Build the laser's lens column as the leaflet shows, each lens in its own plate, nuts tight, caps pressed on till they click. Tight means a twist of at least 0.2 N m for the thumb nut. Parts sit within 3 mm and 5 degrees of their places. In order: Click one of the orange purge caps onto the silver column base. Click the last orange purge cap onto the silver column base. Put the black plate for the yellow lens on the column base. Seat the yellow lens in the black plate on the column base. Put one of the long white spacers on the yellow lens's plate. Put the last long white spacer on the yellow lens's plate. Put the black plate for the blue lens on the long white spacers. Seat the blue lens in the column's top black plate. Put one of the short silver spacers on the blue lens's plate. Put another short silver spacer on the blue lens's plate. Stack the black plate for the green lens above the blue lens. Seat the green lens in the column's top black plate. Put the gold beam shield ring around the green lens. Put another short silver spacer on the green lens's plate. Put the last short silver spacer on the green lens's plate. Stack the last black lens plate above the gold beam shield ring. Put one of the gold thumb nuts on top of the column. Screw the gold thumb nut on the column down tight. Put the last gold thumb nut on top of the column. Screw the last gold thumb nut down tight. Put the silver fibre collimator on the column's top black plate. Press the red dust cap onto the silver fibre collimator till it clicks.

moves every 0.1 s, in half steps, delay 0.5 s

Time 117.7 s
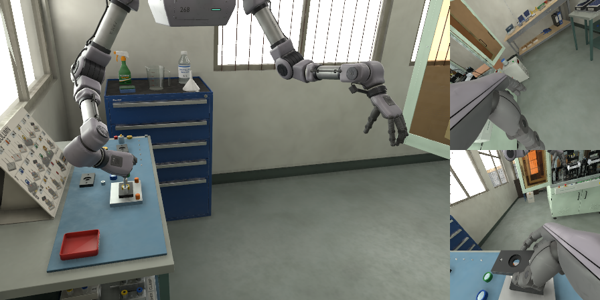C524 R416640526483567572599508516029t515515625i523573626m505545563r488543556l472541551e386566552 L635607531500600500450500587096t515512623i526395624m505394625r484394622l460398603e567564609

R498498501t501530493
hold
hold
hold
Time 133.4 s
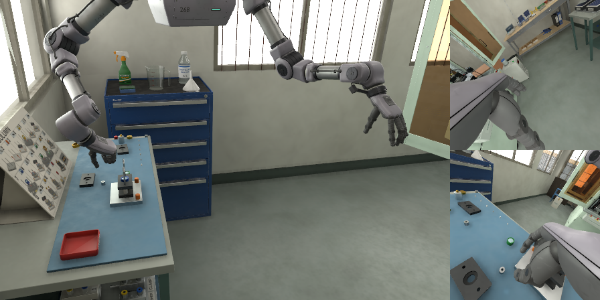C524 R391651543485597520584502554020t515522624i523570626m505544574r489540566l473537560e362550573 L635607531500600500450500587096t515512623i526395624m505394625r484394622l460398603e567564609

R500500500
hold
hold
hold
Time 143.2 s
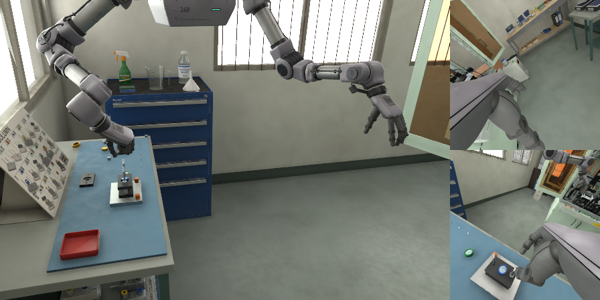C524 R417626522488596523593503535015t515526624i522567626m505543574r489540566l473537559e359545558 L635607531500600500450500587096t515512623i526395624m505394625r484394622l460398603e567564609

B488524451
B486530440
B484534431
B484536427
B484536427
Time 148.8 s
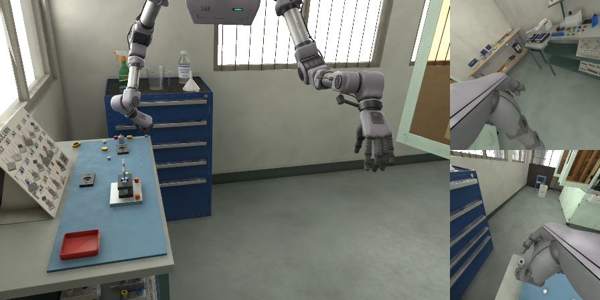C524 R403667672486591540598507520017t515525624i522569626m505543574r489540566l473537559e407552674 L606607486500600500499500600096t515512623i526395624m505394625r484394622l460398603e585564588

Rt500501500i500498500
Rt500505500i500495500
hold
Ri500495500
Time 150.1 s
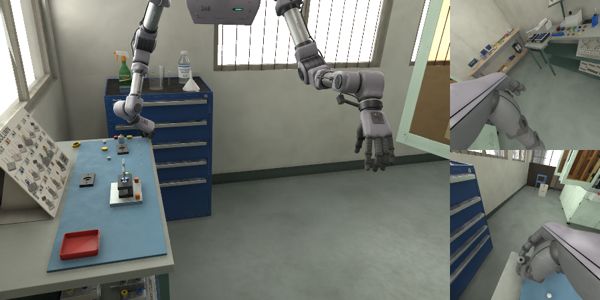C524 R404671673486591540598507520004t515532624i521558626m505543574r489540566l473537559e409555672 L605607486500600500499500600096t515512623i526395624m505394625r484394622l460398603e585564588

Rt502505499i500495498m500500497r500500497
Rm500500497r500500497l500500498
Rm500500497l500500498
Rm500500497r500500497l500500498
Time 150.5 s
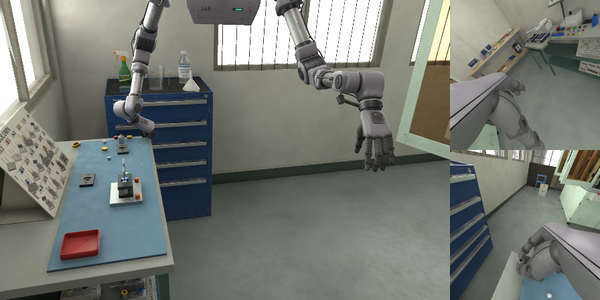C524 R404671673485591540598507520002t514533624i521556625m505543572r489540565l473537558e409555672 L605607486500600500499500600096t515512623i526395624m505394625r484394622l460398603e585564588

hold
Rm500501498r500501498l500501498
hold
hold
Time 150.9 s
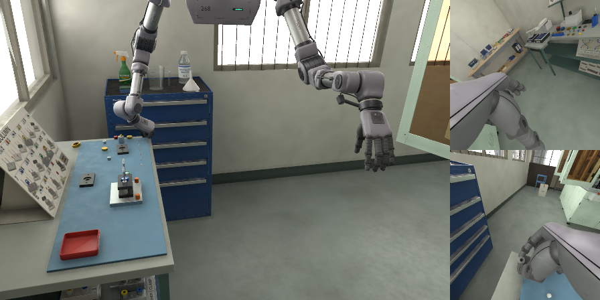C524 R404671672486591540598507520002t514533624i521557625m505543569r489540561l473537556e409555672 L605607486500600500499500600096t515512623i526395624m505394625r484394622l460398603e585564588

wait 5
R500490500
R499476498498502501500
R497460492498516501500
R499452484500530500500t502507498i499494498m500500499r500501500l500501500
R499458465502536499500t503507498
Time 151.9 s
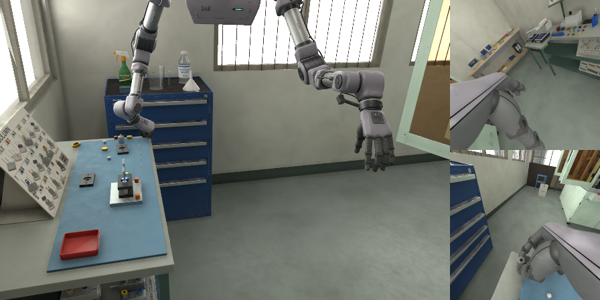C524 R404671673486591540598507520003t514533624i521557625m505544566r488541558l473538553e409555672 L605607486500600500499500600096t515512623i526395624m505394625r484394622l460398603e585564588

R500468448500538500500t503508498i500492498r500501499l500501499
R501478433500540500500t502509498i499490497m500500498r500501498
R501480431499540498500t502510497i499489496l500501498
R501482431499540498500t502512496i499488495
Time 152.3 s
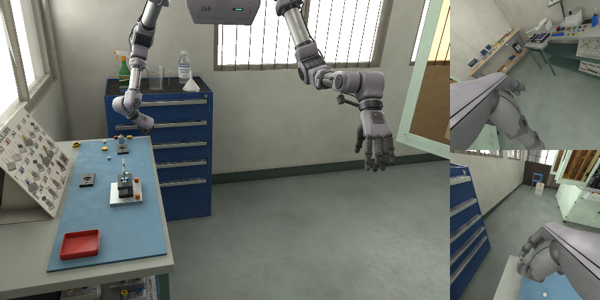C524 R404664671489591541599508509003t514533624i521557625m505544566r488541558l473539553e403547676 L605607486500600500499500600096t515512623i526395624m505394625r484394622l460398603e585564588

R500482432500540500500t503514495i499487494
R501482431500538500500
R501482431499538498500t503513496m500501499
R502484432499538498500
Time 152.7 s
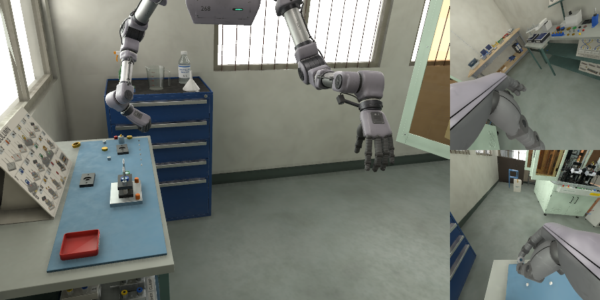C524 R405658658501591542598508482002t515533624i521557626m505544564r488543557l472540552e394542674 L605607486500600500499500600096t515512623i526395624m505394625r484394622l460398603e585564588

R501482431499538498500
R501482433500538500500
R500482432500540500500
R502484432498540501500
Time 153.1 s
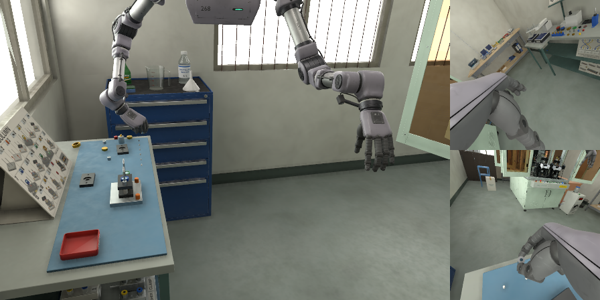C524 R405654642514590540587508452002t515534624i521557625m505545563r488543556l472540551e387539670 L605607486500600500499500600096t515512623i526395624m505394625r484394622l460398603e585564588

R504482434497538499500
R504482434499538498500
R501482433500538500500
R504484434498538501500t503511497i499488496
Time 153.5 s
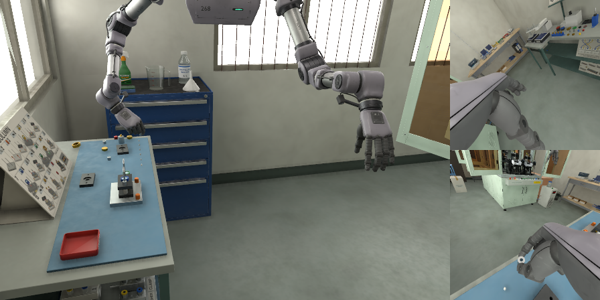C524 R406650627525590535570508429002t515534624i521557625m505545562r488543556l472540551e382536666 L605607486500600500499500600096t515512623i526395624m505394625r484394622l460398603e585564588

R504482434498538501500t503513496i499487495
R504482434500538500500
R502482432500538500500
R504484434498538501500
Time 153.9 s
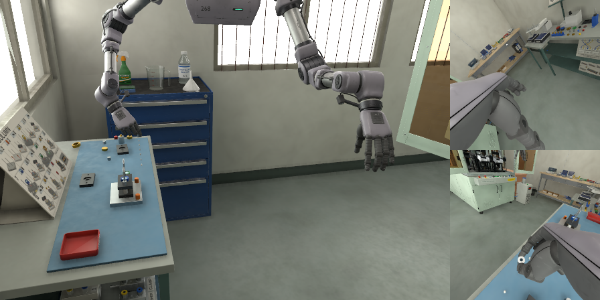C524 R407646614533590528551508414002t515534624i521557625m505545562r488543556l472540551e379534664 L605607486500600500499500600096t515512623i526395624m505394625r484394622l460398603e585564588

R504484434498538501500
R505482433498540501500
R505482433498538501500
R505482433498538501500
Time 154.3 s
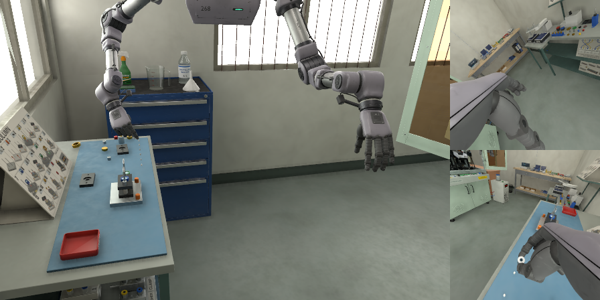C524 R408642598540590517522508403002t515534624i521557625m505545562r488543556l472540551e379534664 L605607486500600500499500600096t515512623i526395624m505394625r484394622l460398603e585564588

R505484433498540501500
R504484431498540501500
R505484433499540503500
R505482433499540503500
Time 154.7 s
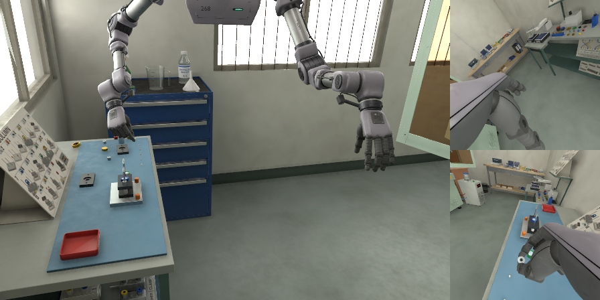C524 R408639585543590506498508400002t515534624i521557625m505545562r488543556l472540551e386540668 L605607486500600500499500600096t515512623i526395624m505394625r484394622l460398603e585564588

R505484433501540502500
R505484433500538500500
R505482433498538501500
R506484435499538503500
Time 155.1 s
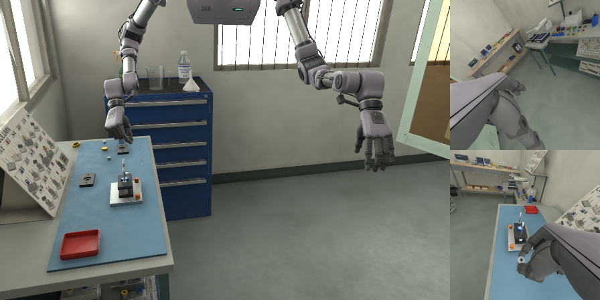C524 R409635571542590494470507405002t515534624i521557625m505545562r488543556l472540551e397550668 L605607486500600500499500600096t515512623i526395624m505394625r484394622l460398603e585564588

R506484435501538502500t504511496i499488495
R506488437500538500500t504513496i499487495
R505498445500538500500
R504518462500536500500t503512496i499488495
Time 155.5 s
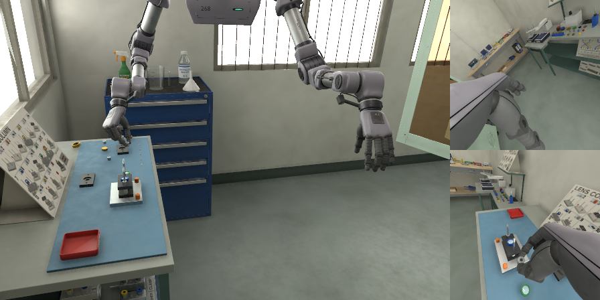C524 R410631556539590482445507417002t515534624i521557625m505545562r488543556l472540551e410561663 L605607486500600500499500600096t515512623i526395624m505394625r484394622l460398603e585564588

R503532479501532502500t503513496i499487495
R502530492501520502500
R502520496t503509498i499491497
Rt502505499i499494498m500500501
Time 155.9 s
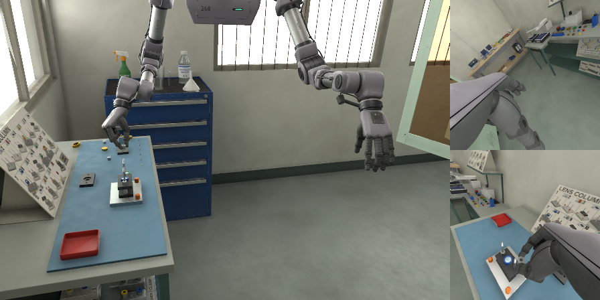C524 R411629541532590471422508438002t515534624i521557625m505545562r488543556l472540551e423571653 L605607486500600500499500600096t515512623i526395624m505394625r484394622l460398603e585564588

R499502503m500499502l500500501
Rr500500501
Rl500499501
hold
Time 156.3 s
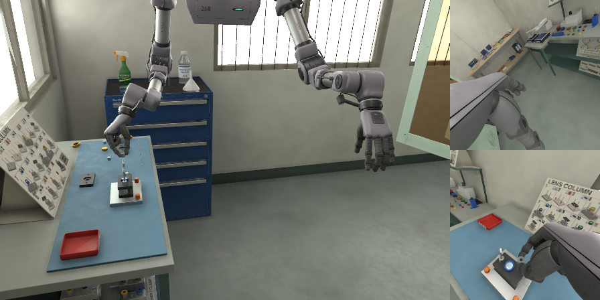C524 R411635539527591468415507448003t515534624i521557626m505545562r488543556l472540551e431574647 L605607486500600500499500600096t515512623i526395624m505394625r484394622l460398603e585564588

hold
R500502500
R498504501498500501500
R499506503
R499508503
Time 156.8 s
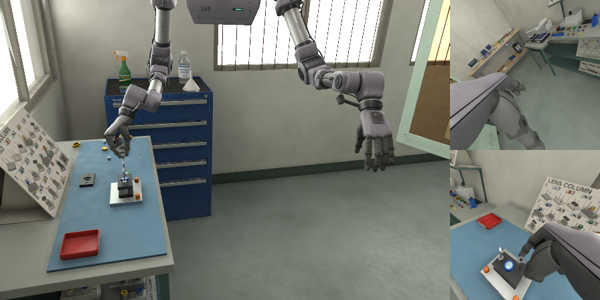C524 R411635540527591468415507448003t516533624i521557626m505544564r488543557l472539552e431574648 L605607486500600500499500600096t515512623i526395624m505394625r484394622l460398603e585564588

R500510500
R499510498
R500508500
hold
hold
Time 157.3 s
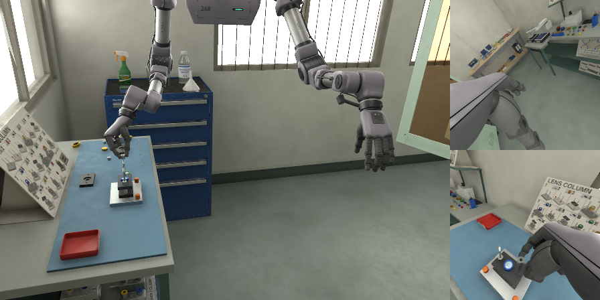C524 R411636540527591467415507448003t516533624i521557626m505544564r488543557l472539552e431574648 L605607486500600500499500600096t515512623i526395624m505394625r484394622l460398603e585564588

hold
R500520500
R500542500
R500552500
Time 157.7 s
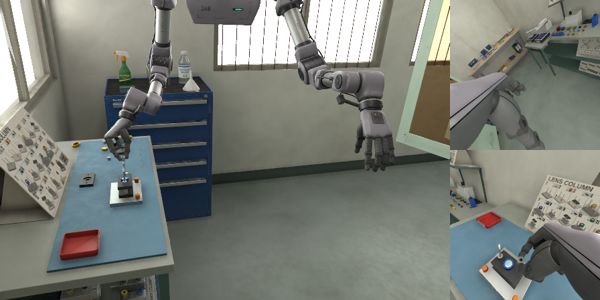C524 R411637540527591467415507448003t516533624i521557626m505544564r488543557l472539552e431574647 L605607486500600500499500600096t515512623i526395624m505394625r484394622l460398603e585564588

R500552500
R500550500m500500501l500500501
R500542500t501506498
R500526500r500499501
hold
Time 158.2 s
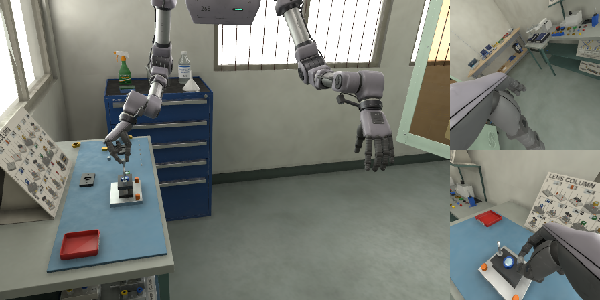C524 R411643540527591467415507448003t516533624i521557626m505544564r488543557l472539552e432575645 L605607486500600500499500600096t515512623i526395624m505394625r484394622l460398603e585564588

hold
hold
Rt501504499i500496498
Rt500501500i500499500
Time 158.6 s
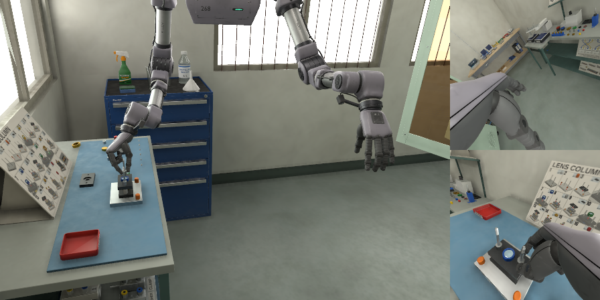C524 R411653540527591467415507448003t516533624i521557626m505544565r488543557l472539553e433576642 L605607486500600500499500600096t515512623i526395624m505394625r484394622l460398603e585564588

Rt500499500i500501500
hold
Rt500499500i500501500
Rt500499500i500501500
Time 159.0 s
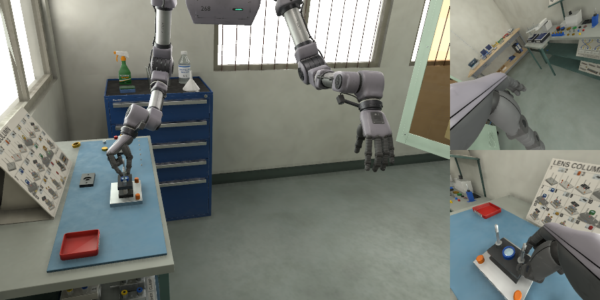C524 R411653540527591467415507448003t515533624i521557626m505544565r488542558l472539553e433576642 L605607486500600500499500600096t515512623i526395624m505394625r484394622l460398603e585564588

Rt500497500i500503500
Rt500493500i501508500m500499503r500499502l500499502
Rt500490500i501511500m500499505r500499505l500499504
Rt500488500i501512500m500500506r500499506l500499504
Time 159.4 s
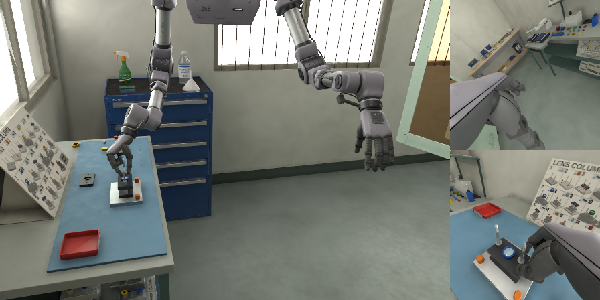C524 R411653540527591467415507448005t515531624i521559626m505544565r488542558l472539553e433576642 L605607486500600500499500600096t515512623i526395624m505394625r484394622l460398603e585564588

Ri501509500m500500506r500499505l500499504
Rt500496500l500499503
Rr500500502
Rm500500501
R500496500
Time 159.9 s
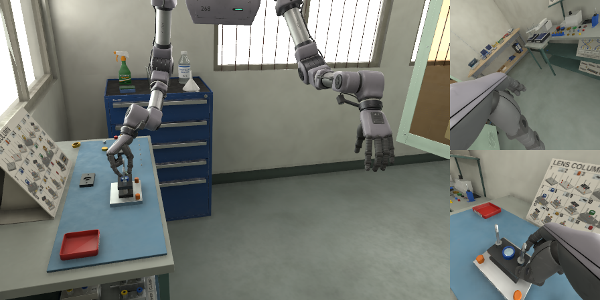C524 R411653540527591467415507448017t515524624i522568626m505543569r489541561l473538556e433576642 L605607486500600500499500600096t515512623i526395624m505394625r484394622l460398603e585564588

R500472500
R500444500
R498424501
R498414504503500501500
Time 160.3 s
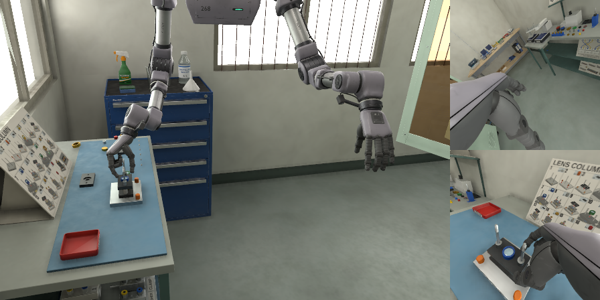C524 R411653540527591467415507448026t515518624i523575626m505543574r489540566l473537559e433576642 L605607486500600500499500600096t515512623i526395624m505394625r484394622l460398603e585564588

R493430526511504507500
R488456552518508514500
R481490578522510517500
R475518589521510515500
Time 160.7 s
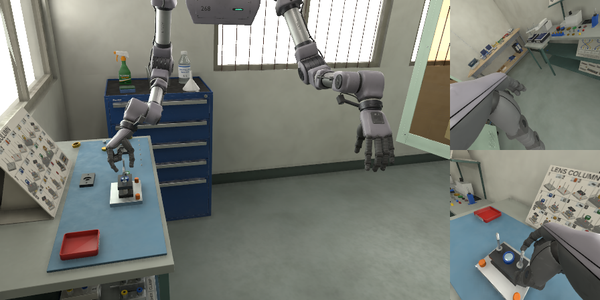C524 R411641540527591467415506448026t515518624i523575626m505543574r489540566l473537559e432575646 L605607486500600500499500600096t515512623i526395624m505394625r484394622l460398603e585564588

R471532596521510515500
R473534600521510515500
R473534600521508515500
R472534598521508515500
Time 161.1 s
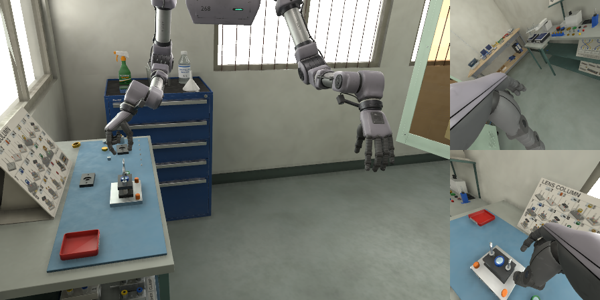C524 R408633550518595476412505453026t515518624i523575626m505543574r489540566l473537559e432572654 L606607486500600500499500600096t515512623i526395624m505394625r484394622l460398603e585564588

R471532596523510514500
R472532595523510514500
R472534598525510513500
R472534598526510512500
